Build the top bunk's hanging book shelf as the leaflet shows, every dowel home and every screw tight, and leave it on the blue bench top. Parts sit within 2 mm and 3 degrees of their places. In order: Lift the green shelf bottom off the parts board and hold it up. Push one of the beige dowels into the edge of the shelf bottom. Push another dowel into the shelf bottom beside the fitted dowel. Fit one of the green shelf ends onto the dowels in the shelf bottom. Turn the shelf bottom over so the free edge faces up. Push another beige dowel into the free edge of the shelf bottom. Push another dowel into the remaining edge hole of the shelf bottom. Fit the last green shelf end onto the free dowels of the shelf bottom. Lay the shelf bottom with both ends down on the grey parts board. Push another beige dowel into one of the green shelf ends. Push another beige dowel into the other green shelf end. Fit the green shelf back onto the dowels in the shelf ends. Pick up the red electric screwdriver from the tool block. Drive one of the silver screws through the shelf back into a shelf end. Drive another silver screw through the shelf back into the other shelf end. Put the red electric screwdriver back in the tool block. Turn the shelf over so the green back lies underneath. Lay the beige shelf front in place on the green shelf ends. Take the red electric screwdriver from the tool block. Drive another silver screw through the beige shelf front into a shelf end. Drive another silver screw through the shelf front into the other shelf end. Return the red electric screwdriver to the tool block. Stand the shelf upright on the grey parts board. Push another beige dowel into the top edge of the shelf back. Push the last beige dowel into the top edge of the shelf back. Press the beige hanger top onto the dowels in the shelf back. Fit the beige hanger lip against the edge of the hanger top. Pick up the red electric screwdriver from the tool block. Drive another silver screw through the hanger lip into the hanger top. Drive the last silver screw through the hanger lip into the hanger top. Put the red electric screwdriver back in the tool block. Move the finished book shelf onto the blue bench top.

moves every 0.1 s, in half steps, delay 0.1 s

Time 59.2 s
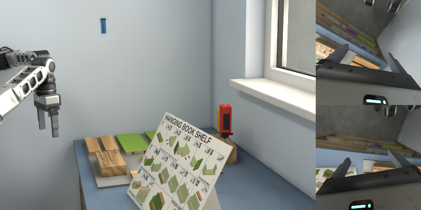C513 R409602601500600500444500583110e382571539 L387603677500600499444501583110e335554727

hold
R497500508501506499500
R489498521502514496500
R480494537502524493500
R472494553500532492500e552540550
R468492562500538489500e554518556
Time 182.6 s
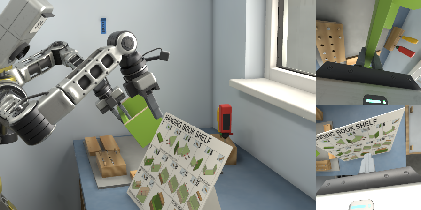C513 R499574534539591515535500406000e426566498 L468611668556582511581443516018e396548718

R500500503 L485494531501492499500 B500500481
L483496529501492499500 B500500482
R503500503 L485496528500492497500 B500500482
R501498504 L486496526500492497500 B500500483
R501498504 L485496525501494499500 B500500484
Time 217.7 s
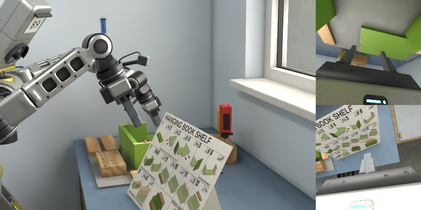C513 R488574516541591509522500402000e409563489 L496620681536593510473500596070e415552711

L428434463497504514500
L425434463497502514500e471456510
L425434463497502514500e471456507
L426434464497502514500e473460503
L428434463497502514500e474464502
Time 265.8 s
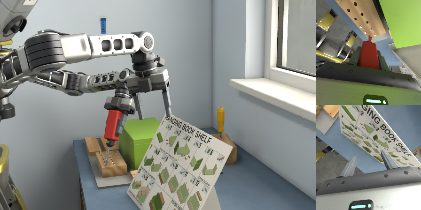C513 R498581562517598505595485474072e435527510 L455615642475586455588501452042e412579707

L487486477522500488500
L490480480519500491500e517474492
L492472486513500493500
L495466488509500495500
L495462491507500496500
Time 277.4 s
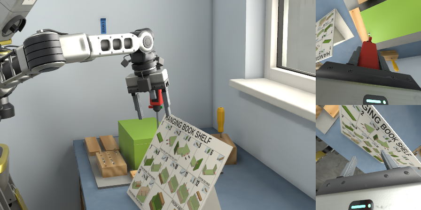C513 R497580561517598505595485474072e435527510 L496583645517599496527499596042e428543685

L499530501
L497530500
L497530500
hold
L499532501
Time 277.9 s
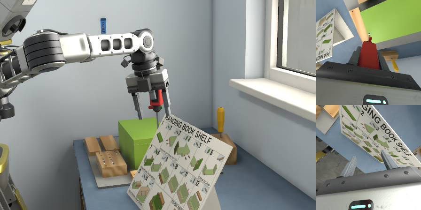C513 R497580561517598505595485474072e435527510 L496584645517598496527499596042e428544685

hold
hold
hold
L497532500
hold
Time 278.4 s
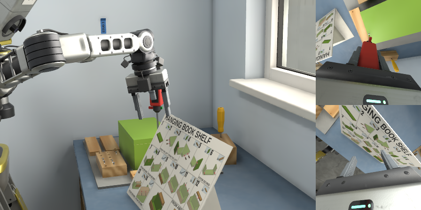C513 R497580561517598505595485474072e435527510 L496584645517599496527499596042e428544685

hold
hold
hold
hold
L497530503
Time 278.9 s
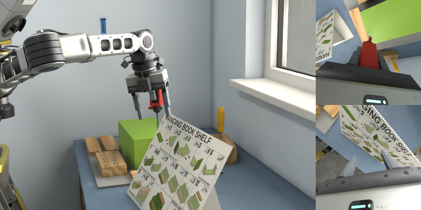C513 R497580561517598505595485474072e435527510 L496584645517599496527499596042e428544685

hold
L499530501
L497532500
hold
hold
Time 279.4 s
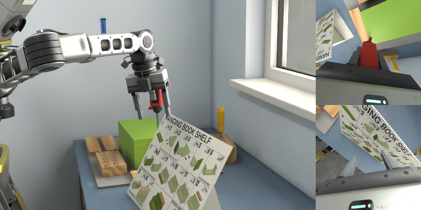C513 R497580561517598505595485474072e435527510 L496585645517598496526499596042e428544686

L499532501
hold
L499534501
hold
hold
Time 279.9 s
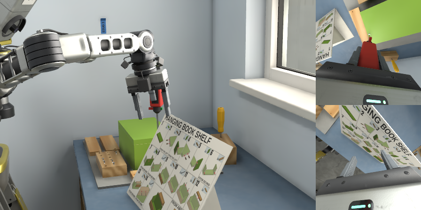C513 R497580561517598505595485474072e435527510 L496585645517599496526499596042e428544685

L499534501
hold
L497534500
hold
L499536501
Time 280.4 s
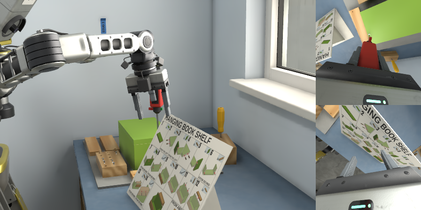C513 R497580561517598505595485474072e435527510 L496585645517599496526499596042e428544686

hold
hold
L499536501
L497536500501504507500
hold
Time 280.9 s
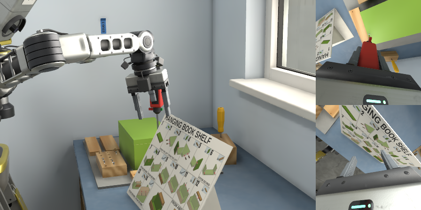C513 R497580561517598505595485474072e435527510 L496586645517599496526499597042e428545686

L499536501
hold
L497538503
hold
hold
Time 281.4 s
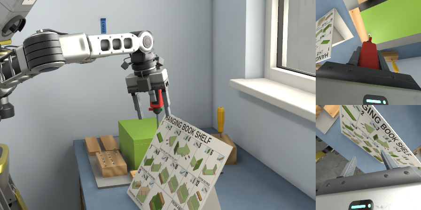C513 R497580561517598505595485474072e435527510 L496586645517599496526499596042e428545686

L499538501
hold
L497538500
hold
L497538500
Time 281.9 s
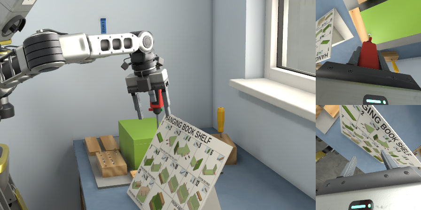C513 R497580561517598505595485474072e435527510 L496586645517599496526499597042e428545686

L499538501
hold
L499540501
hold
hold
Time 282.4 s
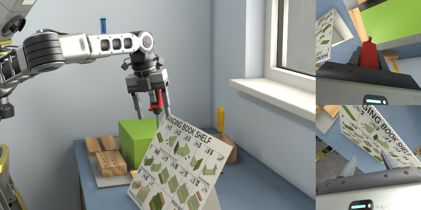C513 R497580561517598505595485474072e435527510 L496586645517599496526499597042e428545685

L499540501
hold
L499540501
hold
L497542503
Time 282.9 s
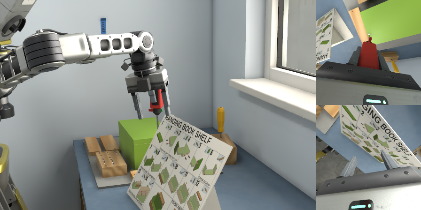C513 R497580561517598505595485474072e435527510 L496587645517599496526499597042e428545685

hold
hold
L499542501
hold
L497542500
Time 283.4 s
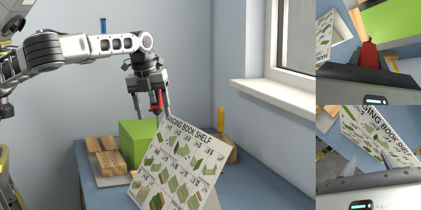C513 R497580561517598505595485474072e435527510 L496587645517598496525500597042e428546686

hold
hold
hold
hold
hold
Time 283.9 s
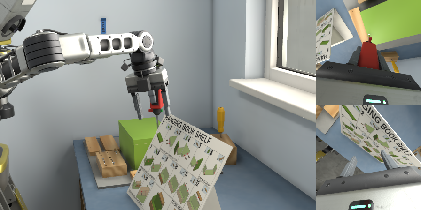C513 R497580561517598505595485474072e435527510 L496587645517598496526499597042e428546686

hold
hold
hold
hold
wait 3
L500528500
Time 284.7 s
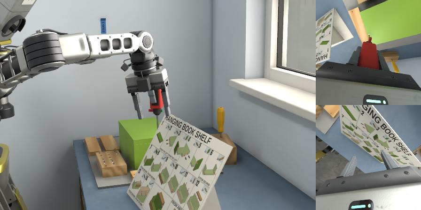C513 R497580561517598505595485474072e435527510 L496587645517598496526499597042e428546686

L503514500500504506500
L503502500500504503500
L501490499500504500500
L501478499
L496466501
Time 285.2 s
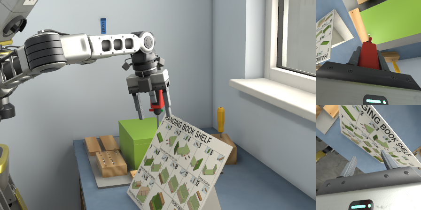C513 R498581562517599505595485474072e435527510 L497586645515599496528500596042e428544684

L475464512e490480528
L451468523e479484560
L425482537e468496586
L406496543
L399504547
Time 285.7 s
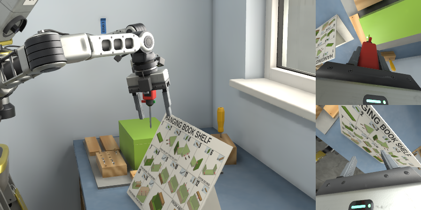C513 R498580562517598505596485474072e435527510 L485579651517599496528499596042e422542701

L399508547
L402518544500500503500
L409534543
L432562533
L455586519500500503500e463536537
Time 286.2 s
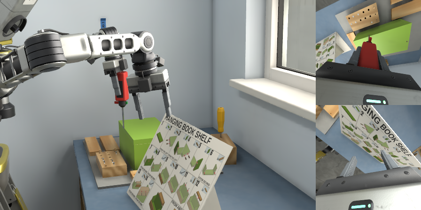C513 R497581562517598505596485474072e435527510 L460585663516599496528499596042e407549721

L476582509
L488558505
L496530501
hold
hold
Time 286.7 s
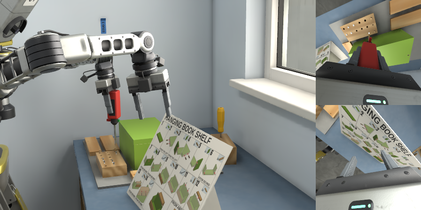C513 R498581562517598505595485474072e435527510 L455601665515599496528499596042e404555724

hold
hold
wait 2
L499512501503500503500
L498526504504500504500
L498528504
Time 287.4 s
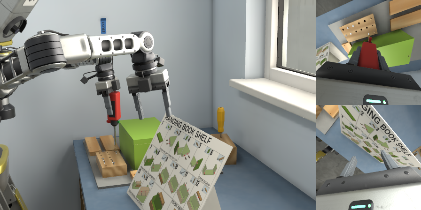C513 R498581562517598505595485474072e435527510 L455604665513599498528498596042e405556723

L499522501501500501500
L497518500
L499514499
L500508500
hold
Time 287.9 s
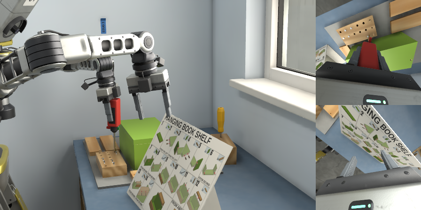C513 R498581562517598505595485474072e435527510 L455608665512599499528498596042e405558723

hold
L500496500
L500486500
L500472500
L500462500
L499458499
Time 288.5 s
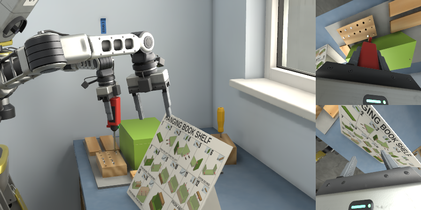C513 R498581562517598505595485474072e435527510 L455605665512599499528498596042e405556723

L500452500
L500446500
L503434506
L505422512
L510410520e500452497
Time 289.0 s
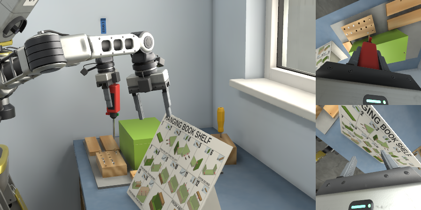C513 R498581562517598505595485474072e435527510 L455590666512599499528498596042e405549723

L516404532
L525414553
L532436576e480462510
L541462592e475468515
L544482598e481484512
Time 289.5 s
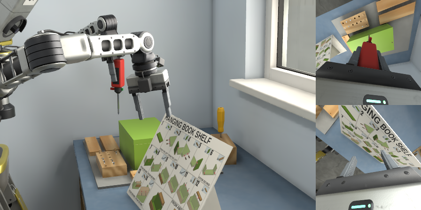C513 R498581562517598505595485474072e435527510 L461569680512599498528498596042e402538725

L545492602
L545494602
L544494598
L539496589
L529508563
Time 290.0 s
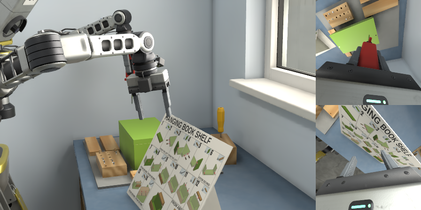C513 R498581562517598505595485474072e435527510 L473567707512599497528499596042e402538725

L517520533
L507518510
L501506501
hold
hold
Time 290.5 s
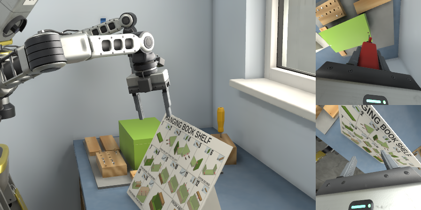C513 R498581562517598505595485474072e435527510 L476570714512599498528498596042e402539724

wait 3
L488500473
L477502445
L465502421e487500509
L459502405499500499500e488500508
L455504398e499500501
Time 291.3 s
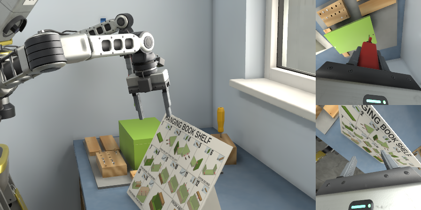C513 R498581562517599505595485474072e435527510 L471571701513599499528498596042e400540726

L456506396497500500500e503498497
L458510398
L457520401497500500500
L462546415
L472572434496502498500
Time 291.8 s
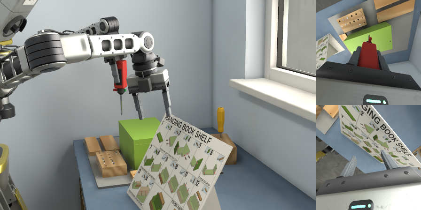C513 R498581562517599505595485474072e435527510 L459576674514599498528498596042e403541724

L481590455
L488596473499500499500
L494582484
L496560493
L497530497
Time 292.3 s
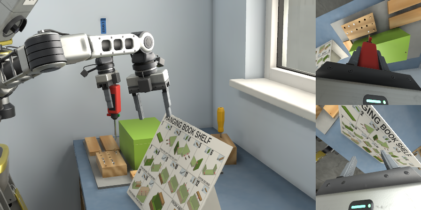C513 R498581562517599505595485474072e435527510 L455598665515599497528499596042e404552724

hold
hold
hold
hold
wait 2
L501512501499500499500
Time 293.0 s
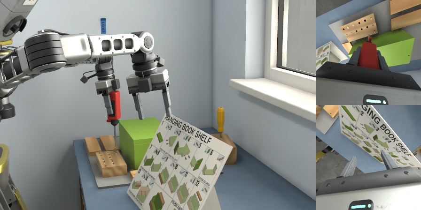C513 R498581562517598505595485474072e435527510 L455601665515599496528499596042e404553724

L501526501e494506505
L500528500
L500520500
L500516500
L500516500
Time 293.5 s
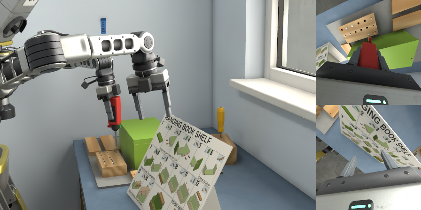C513 R497581562517598505595485474072e435527510 L455606665516599496528500596042e404555724

L500518500
hold
hold
L500512503
L499500501
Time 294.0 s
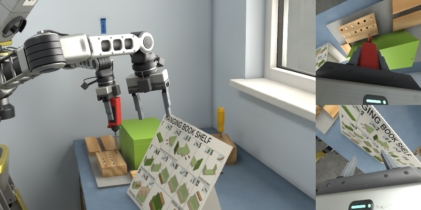C513 R497581562517598505595485474072e435527510 L455607665516599496528500596042e404555724

L500486500
L500470500
L500456500
L500450500
L500444500
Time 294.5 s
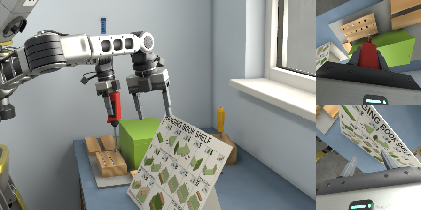C513 R498581562517598505595485474072e435527510 L455599665515599496528500596042e404552724

L501434504
L505424512
L510410520e494458503
L514402530e493452501
L522412553e487460504
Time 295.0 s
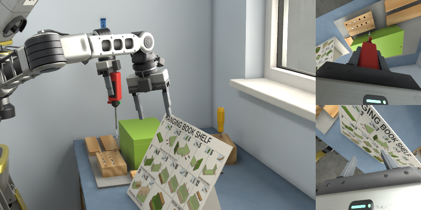C513 R498581562517598505595485474072e435527510 L457578669515599496528500596042e403542724

L531434575e486478508
L540460591e481488512
L545482600
L545492602
L545492602
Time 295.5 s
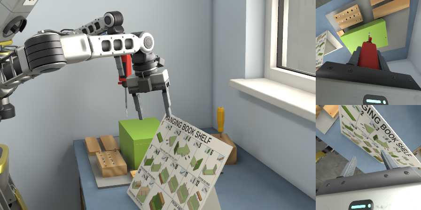C513 R498581562517598505595485474072e435527510 L468568693515599495528501596042e400539726

L543492599
L540496591
L530510562
L516520532
L507516513
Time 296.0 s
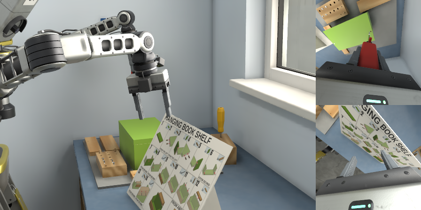C513 R498581562517598505595485474072e435527510 L476570712515599495528501596042e401540725

hold
hold
hold
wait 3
L502512496
L503524494
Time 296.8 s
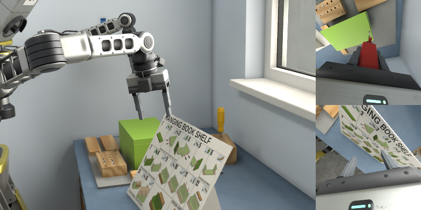C513 R498581562517598505595485474072e435527510 L477571713515599495528500596042e401541725

L503526497
L501518499
L501512499
L500508500
L500510500
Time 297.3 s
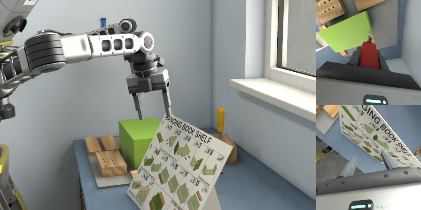C513 R498581562517598505595485474072e435527510 L477577712515599495528500596042e401543726

L500514500
L500522500
L499532501e496506504
L496538504
L499516501
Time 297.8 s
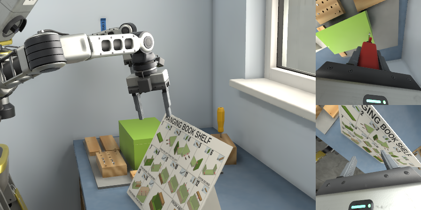C513 R498581562517599505596485474072e435527510 L477581713516599496528500596042e400544727

L496516498500500503500
L496522498
L497526500498500507500
L496530501
L496532501
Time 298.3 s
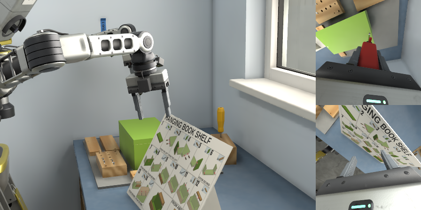C513 R497581561517598505595485474072e435527510 L477582712516599496527499596042e400545727

hold
L497532500
hold
L496532498
L496532498
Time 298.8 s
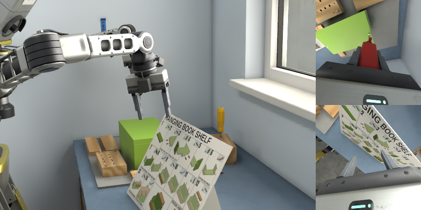C513 R497581561517598505595485474072e435527510 L477582712517599497527498596042e399545727

hold
L497532500
hold
L496532498
hold
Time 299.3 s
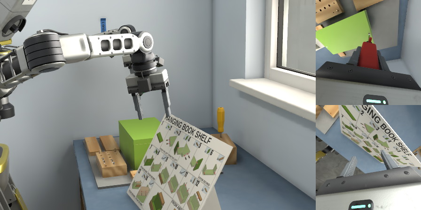C513 R497581561517598505595485474072e435527510 L477583712517599497527499596042e400545727

L496532498
hold
hold
L496532498
hold
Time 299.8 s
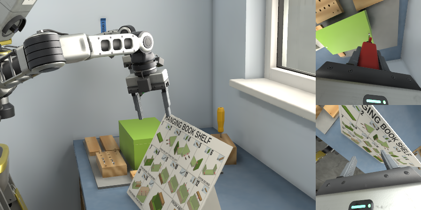C513 R497581561517598505595485474072e435527510 L477583712517599497527498596042e399546727

L496532498
hold
hold
L496532498
hold
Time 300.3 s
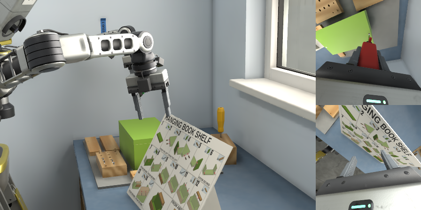C513 R497581561517598505595485474072e435527510 L477584712517599497527498596042e399546728

hold
L496532498
hold
hold
L497532500
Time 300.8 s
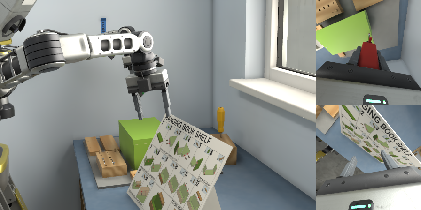C513 R497581561517598505595485474072e435527510 L477584712517599497527498596042e399546728

hold
L496532498
L496532498
L496532498
hold
